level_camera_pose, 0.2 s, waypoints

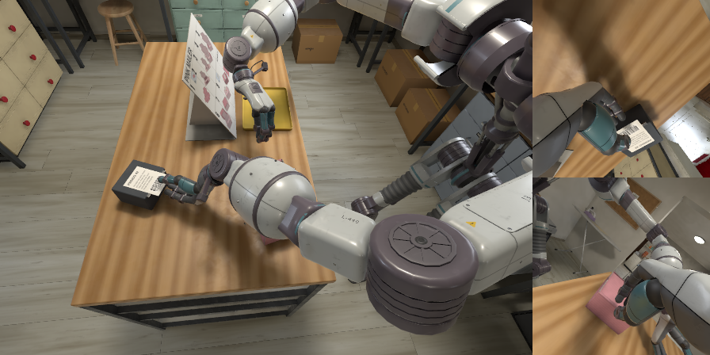R 23 615 583, 5 91 -41, 47 -39 -79, 8, tips 21 43 154, 30 72 155, 6 73 154. L -254 677 419, -95 15 27, -15 -99 4, 33, tips 22 -31 153, 30 -85 155, 6 -85 155. Base. Camera 1574, 5 83 56, 100 -6 0
R506654396505591459547461421008t500500500i500500500m500500500 L437669355405515527485401504033t500500500i500500500m500500500 B500500500

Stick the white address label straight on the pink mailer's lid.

L433670356405514527486401504033
